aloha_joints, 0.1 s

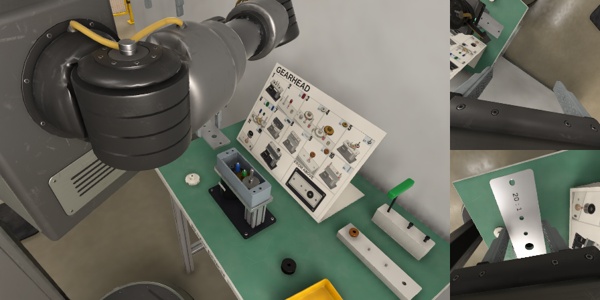R joints 86 -3 -117 79 -63 1 -73, 504 -13 951, 0 0 -100, 91 -41 0, 60. L joints 118 18 -110 81 -84 27 150, 583 188 1256, 0 0 -100, 0 100 0, 110. Torso joints 894. Base. Camera -92 -473 1554, 61 41 -68, 55 -83 0
[2.051, 0.317, -1.916, 1.415, -1.464, 0.478, 2.615, 1.00, 1.505, -0.051, -2.037, 1.383, -1.107, 0.019, -1.269, 0.54, 0.894, 0.000, 0.000, 0.000]

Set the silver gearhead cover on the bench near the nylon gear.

[2.054, 0.317, -1.916, 1.415, -1.466, 0.479, 2.614, 1.00, 1.419, -0.071, -2.087, 1.292, -1.047, -0.018, -1.321, 0.45, 0.894, 0.000, 0.000, 0.000]
